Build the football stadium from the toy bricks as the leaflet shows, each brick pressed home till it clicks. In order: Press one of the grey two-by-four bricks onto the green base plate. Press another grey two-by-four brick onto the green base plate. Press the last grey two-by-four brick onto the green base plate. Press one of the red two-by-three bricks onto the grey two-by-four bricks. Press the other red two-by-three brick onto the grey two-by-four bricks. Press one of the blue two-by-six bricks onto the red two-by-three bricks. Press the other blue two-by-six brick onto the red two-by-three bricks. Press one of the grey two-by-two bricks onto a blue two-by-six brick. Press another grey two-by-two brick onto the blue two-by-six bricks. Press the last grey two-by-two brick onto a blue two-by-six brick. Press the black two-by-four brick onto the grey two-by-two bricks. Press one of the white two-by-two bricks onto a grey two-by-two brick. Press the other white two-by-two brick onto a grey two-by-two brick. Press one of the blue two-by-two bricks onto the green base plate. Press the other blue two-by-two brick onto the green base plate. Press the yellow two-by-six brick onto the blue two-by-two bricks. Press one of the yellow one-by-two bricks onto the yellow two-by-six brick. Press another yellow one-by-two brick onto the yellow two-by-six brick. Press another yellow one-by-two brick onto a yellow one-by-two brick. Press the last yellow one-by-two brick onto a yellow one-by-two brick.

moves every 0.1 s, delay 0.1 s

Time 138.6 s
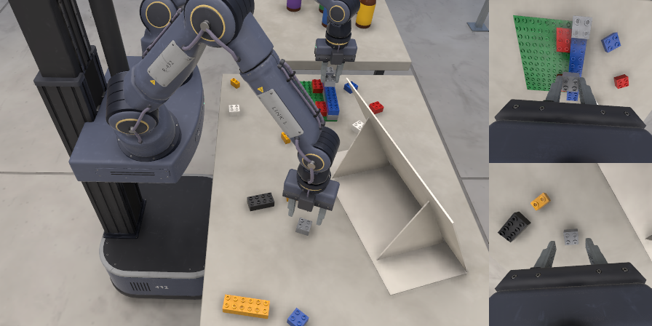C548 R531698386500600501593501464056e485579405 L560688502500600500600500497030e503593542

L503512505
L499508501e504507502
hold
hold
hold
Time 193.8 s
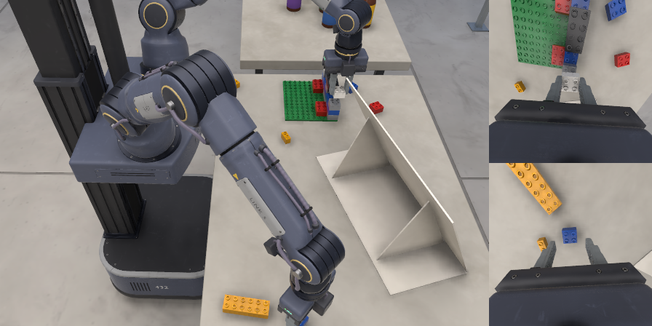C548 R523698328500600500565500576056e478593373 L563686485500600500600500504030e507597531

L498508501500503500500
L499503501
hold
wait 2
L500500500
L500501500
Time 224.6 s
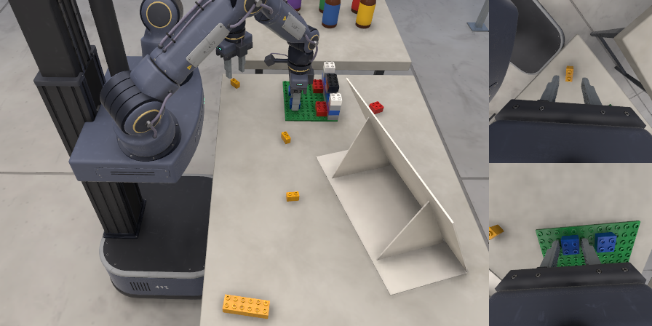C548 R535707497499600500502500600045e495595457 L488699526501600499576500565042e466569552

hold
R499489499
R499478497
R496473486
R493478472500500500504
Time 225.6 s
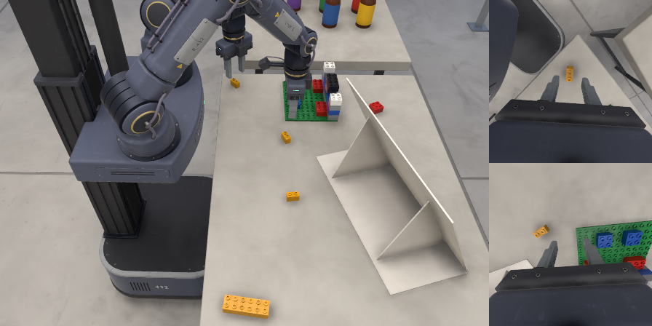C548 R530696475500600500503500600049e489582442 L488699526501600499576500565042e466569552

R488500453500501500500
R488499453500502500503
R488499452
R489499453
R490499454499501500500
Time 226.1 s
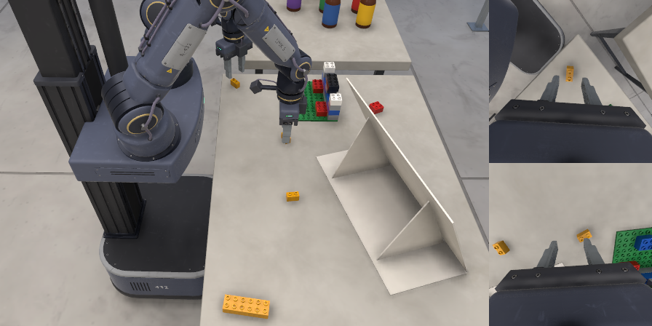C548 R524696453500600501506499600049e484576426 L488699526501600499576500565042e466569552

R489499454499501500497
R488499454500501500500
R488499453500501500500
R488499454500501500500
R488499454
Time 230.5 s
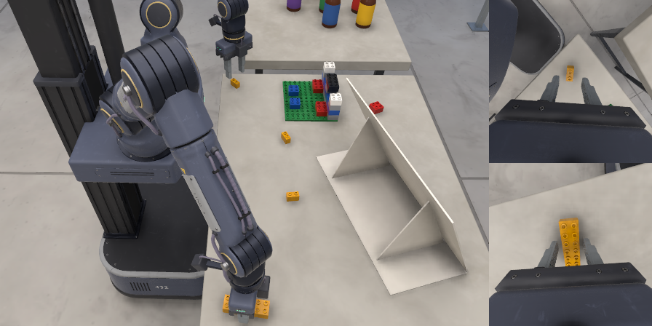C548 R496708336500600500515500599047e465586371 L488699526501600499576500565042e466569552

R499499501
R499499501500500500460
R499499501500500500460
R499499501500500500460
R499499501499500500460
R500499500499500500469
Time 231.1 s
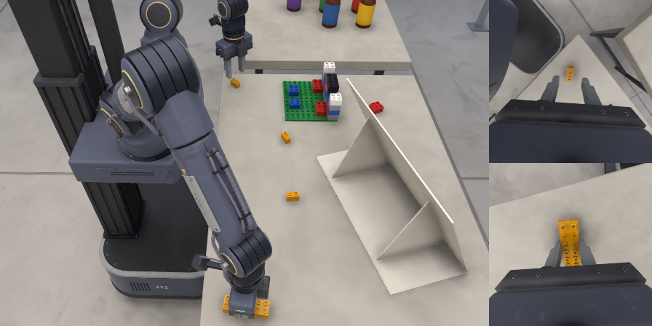C548 R496708336500600500515500599031e465586371 L488699526501600500576499565042e466569552

hold
hold
hold
R499499501
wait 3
R499489500500502499500
R499478502500504499500
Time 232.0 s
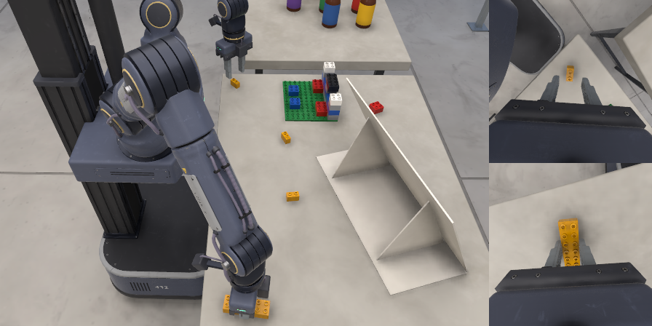C548 R496708336500600499515501599030e466586371 L488699526501600500576500565042e466569552

R501471512500507500500
R505472523500510500500
R509481534500511500500
R509492541501511500500
R509498544501510500500
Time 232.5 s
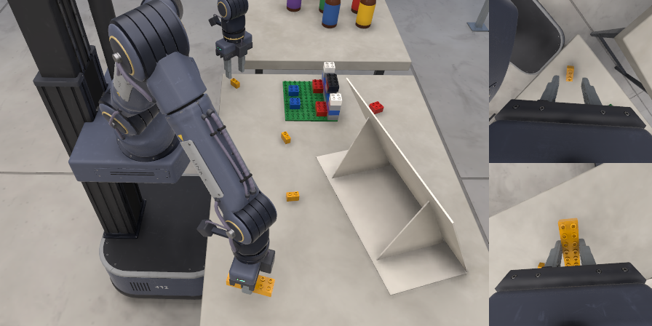C548 R499696346501600499530501595030e462577379 L488699526501600500576499565042e466569552

R510498544500510500500
R510497545500510500500
R510498545500510500500
R510498544501510500500
R510499544501510500500
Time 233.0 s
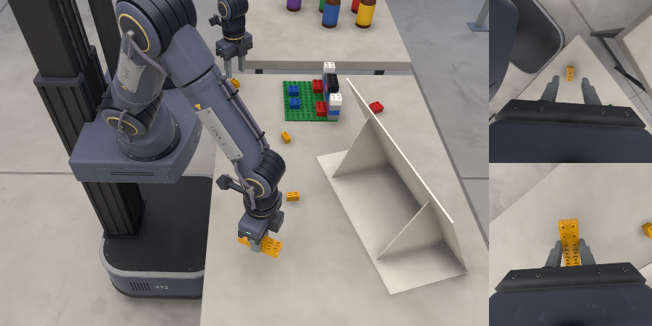C548 R504696370500600499548501588030e464573388 L488699526501600500576499565042e466569552

R509498544500510500500
R510498545500511500500
R511497545500511500500
R510498544501510500500
R509498544501510499500
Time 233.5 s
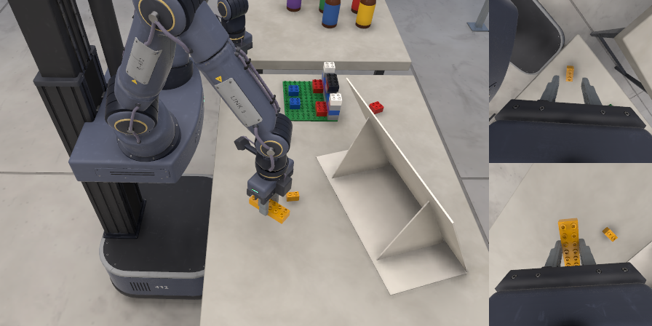C548 R510695390500600499562501578030e468570399 L488699526501600500576499565042e466569552

R510499545500510499500
R510498544500510500500
R511498545501510500500
R510498544501510500500
R509499543500510500500
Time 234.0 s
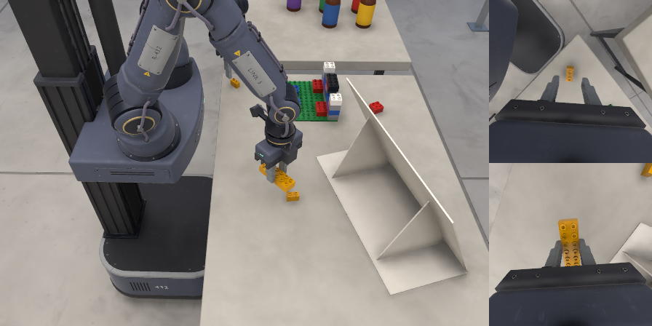C548 R516694414500600499575500566030e473570412 L488699526501600499576500565042e466569552

R510499544500511500500
R510498545501511499500e507503527
R509498544501510499500
R509498544500509500500
R510498545500510500500
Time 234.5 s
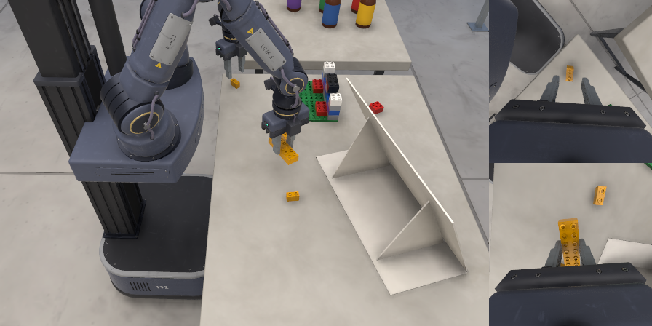C548 R521694437500600500586500550030e477571427 L488699526501600499576500565042e466569552

R511498545501510500500
R510499544501510500500
R509499543500510500500
R508499543500510499500
R508499544500510499500
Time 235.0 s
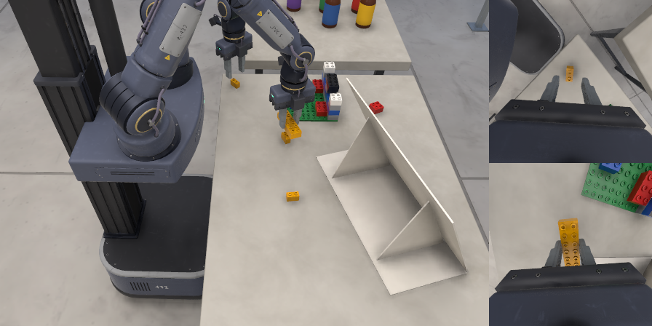C548 R527693462500600499595500532030e479575443 L488699526501600499576500565042e466569552

R508499544501510500500
R508499544501510500500
R508499545501511499500
R507499544500510499500
R507498544500510500500
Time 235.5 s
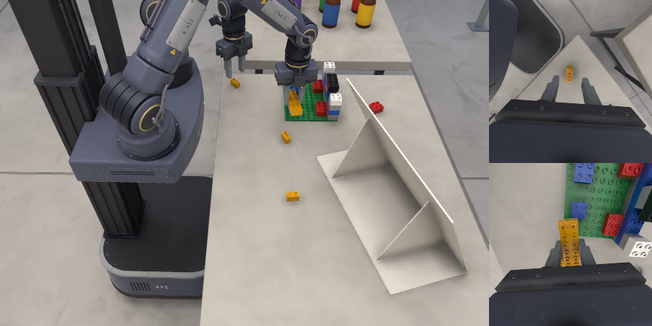C548 R531693484500600500599500515030e479581459 L488699526501600499576500565042e466569552

R507499542501510500500
R507504538501509500500
R505508530501507500500
R502512517
R500513506501502499500
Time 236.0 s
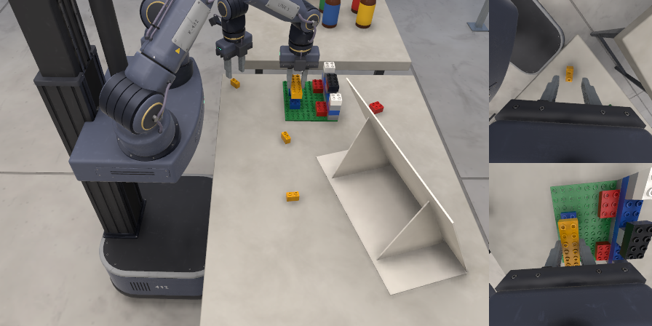C548 R535695504500600500600500499030e480591472 L488699526501600499576500565042e466569552

R500508499
hold
R499499499
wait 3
R499500498
R499500497
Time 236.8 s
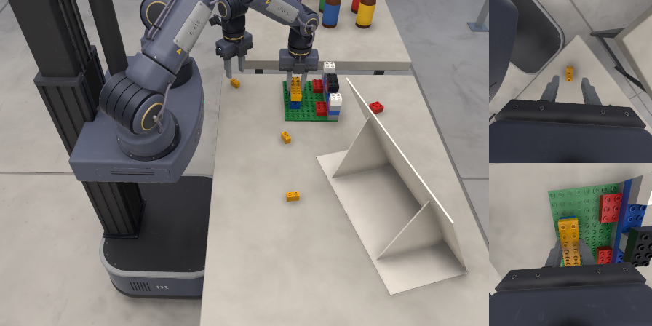C548 R535698506500600500600500497030e481593474 L488699526501600499576500565042e466569552

hold
hold
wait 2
R499500499500499500500
R499501499
R499502499
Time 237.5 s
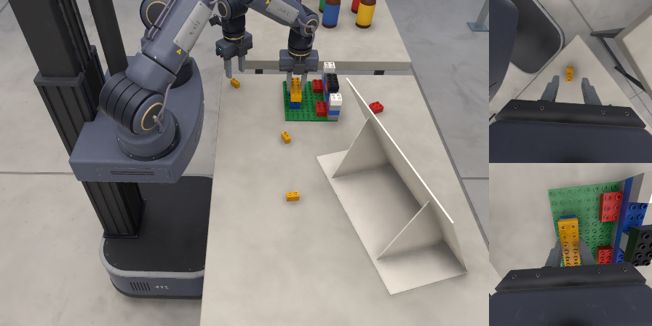C548 R535699506500600500600500498030e481593473 L488699526501600499576500565042e466569552

R499502500
R499502500
R500501499500500500500
R499501499
R499501499
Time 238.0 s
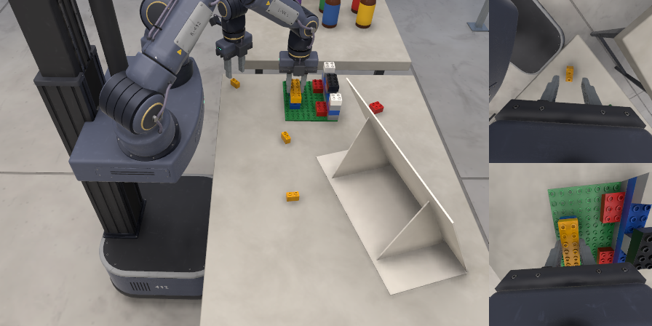C548 R535700506500600500600500498030e481594474 L488699526501600499576500565042e466569552

R499501499
R499501499
hold
R499501499500500500500
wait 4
R499501500
R498500500
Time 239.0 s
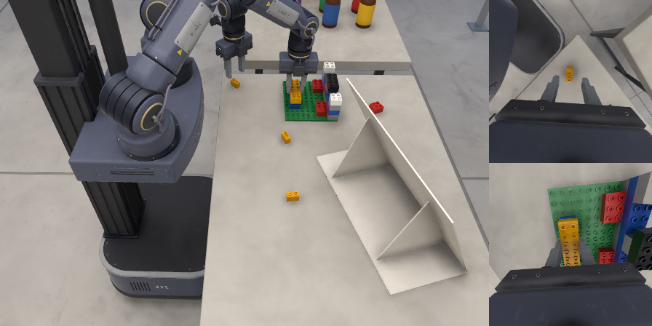C548 R535701506500600500600500498030e482595474 L488699526501600499576500565042e466569552

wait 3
R499500499
R499501499
R499502499
R499503499
R499504500
R499505500
R499506500
R499507499
R499508499
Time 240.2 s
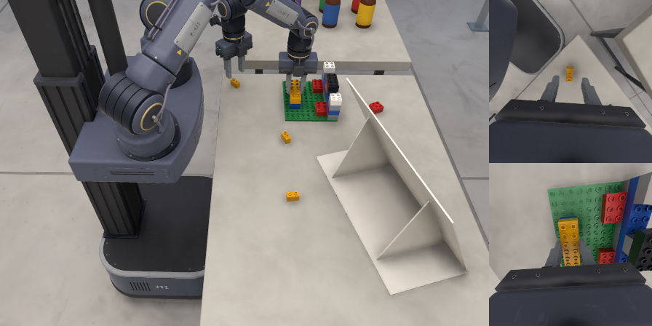C548 R535701506500600500600500498030e481595474 L488699526501600499576500565042e466569552

R499509499
hold
R499510499
R499511499
R499512499
R499511500
R499512500
R499513499
R499514499
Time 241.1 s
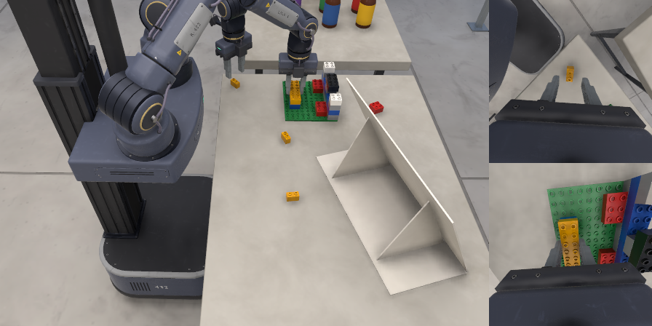C548 R535702506500600500600500498030e482595474 L488699526501600499576499565042e466569552

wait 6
R499511499
R499507499
R499504499
R499501500500500500515
hold
hold
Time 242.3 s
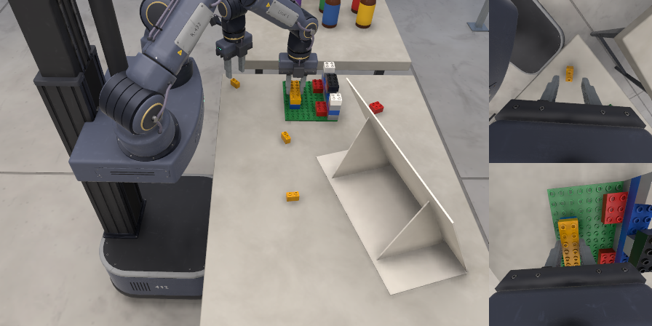C548 R535702506500600500600500498030e482595474 L488699526501600499576500565042e466569552

R499501499
hold
hold
R499499499
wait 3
R499489499
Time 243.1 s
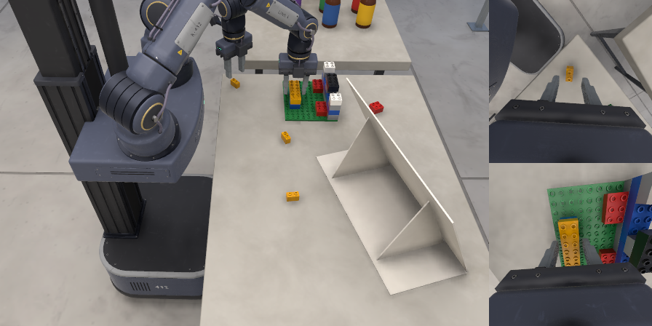C548 R535702506500600500600500498045e482595474 L488699526501600499576500565042e466569552

R499479497500499500500
R496475486500496500500e496481483
R493480472500493500503
R492488460500490500500
R491497455500489500500
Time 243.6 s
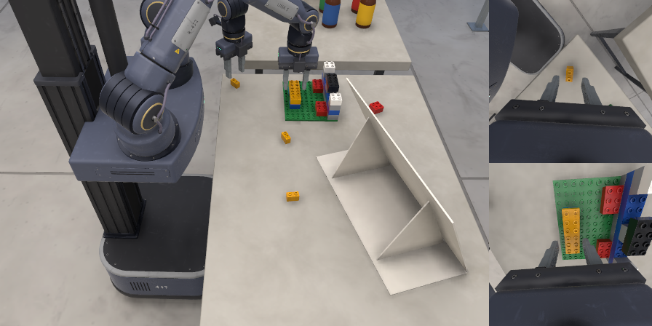C548 R534694501500600500600500503045e480588468 L488699526501600499576500565042e466569552

R490502454500488500497
R490502453500488500494
R490502452500487500500
R490502453500487500500
R491503458499489500500
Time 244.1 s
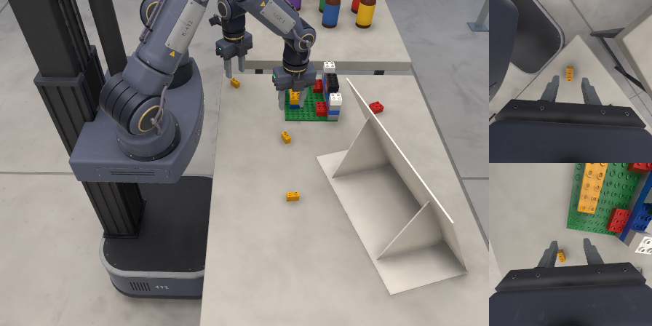C548 R529694477500600500597500525047e480579453 L488699526501600499576500565042e466569552

R492505466499491500500
R495508477500494500500
R497510487
R498507495
hold
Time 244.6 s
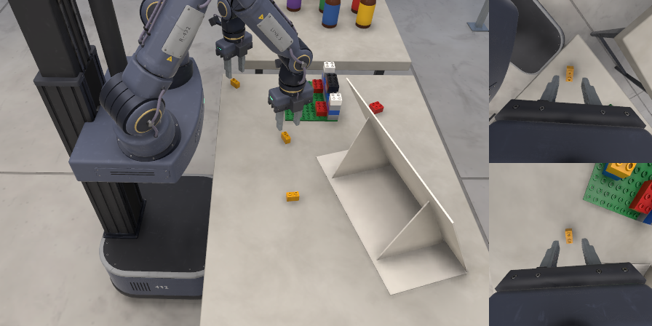C548 R526697462500600501592499538042e481576444 L488699526501600499576500565042e466569552

hold
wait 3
R500500500
hold
hold
hold
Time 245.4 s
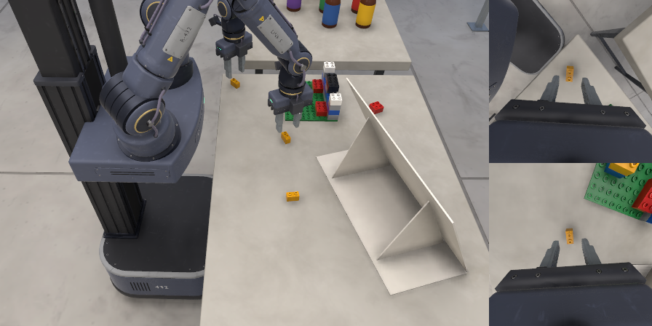C548 R526698461500600500593500538042e482577444 L488699526501600499576500565042e466569552

R499503500
R499507500
R498512499
R498515499499501501492
R498516500
R499516500500500500490
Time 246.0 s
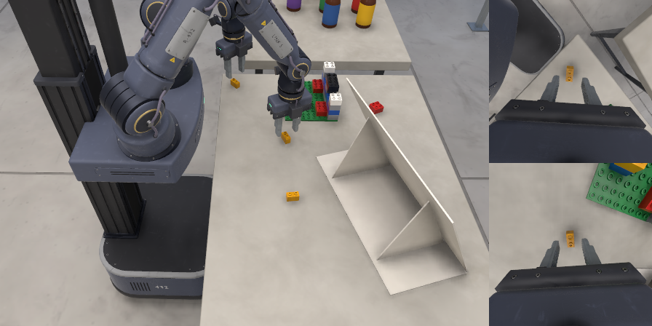C548 R526703461500600500593501537042e485579446 L488699526501600499576500565042e466569552

R499512500
R499507500
hold
R499501499
hold
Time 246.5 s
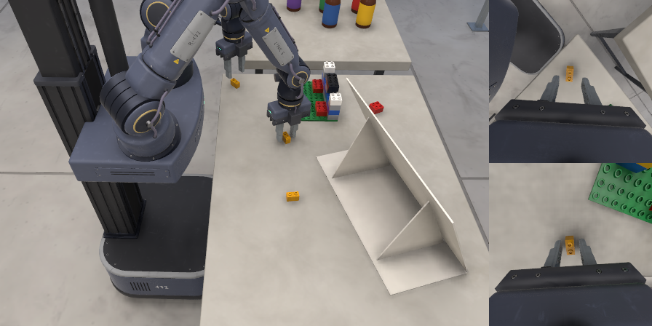C548 R526708462499600500593501537032e488583447 L488699526501600499576500565042e466569552

R499500499500500500468
hold
hold
hold
hold
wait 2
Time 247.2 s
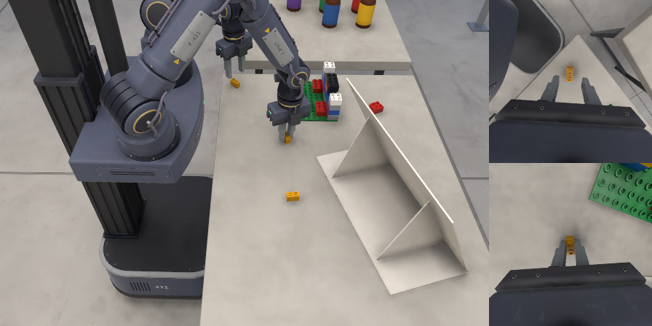C548 R526708462499600500593501537015e488583447 L488699526501600499576500565042e466569552

hold
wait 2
R500489500500498500500
R500478501500495500500
R500469503500491500500
R501467506500488500500
